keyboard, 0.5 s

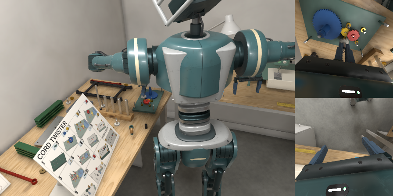R 476 720 1102, 0 100 0, -100 0 -2, 110. L -82 789 1260, -16 99 5, -23 1 -97, 9. Base. Camera 869, -4 55 83, 100 7 0

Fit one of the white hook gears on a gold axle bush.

L> d1 f2 w2 x1
